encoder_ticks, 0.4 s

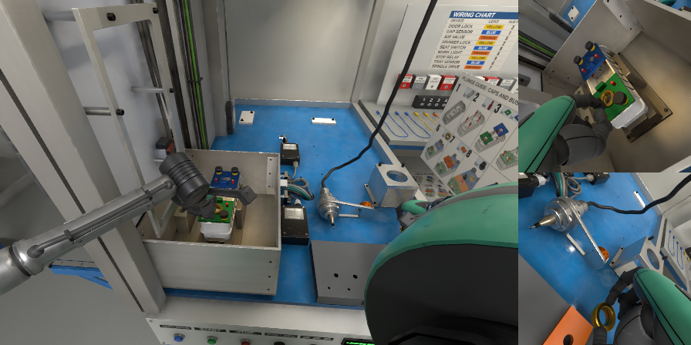R joints -34 21 58 110 39 -65 -12, 192 -641 914, -10 -14 -99, 86 -51 -1, 18, tips 17 23 107, 17 69 108, 6 45 63, -10 43 56, -22 42 51. L joints 76 -1 -86 79 46 -74 42, 464 -167 1002, 3 20 -98, -79 61 10, 0, tips 33 -78 95, 29 -110 121, 5 -40 64, -10 -37 59, -22 -38 54. Torso joints 364. Base. Head -36 36. Camera 83 -51 1437, 65 -47 -60, -58 -81 2
1659,2287,2713,3298,2489,1313,1914,18,17,23,107,17,69,108,6,45,63,-10,43,56,-22,42,51,2910,2037,1065,2950,2569,1209,2524,0,33,-78,95,29,-110,121,5,-40,64,-10,-37,59,-22,-38,54,364,0,0,2048,1643,2452

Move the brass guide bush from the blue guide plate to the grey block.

1688,2265,2718,3225,2366,1361,1984,3,17,32,103,19,57,103,6,45,63,-10,43,56,-21,41,51,2910,2036,1065,2949,2570,1209,2522,0,33,-78,95,29,-109,121,5,-40,64,-9,-38,60,-22,-38,54,364,0,0,2048,1643,2452
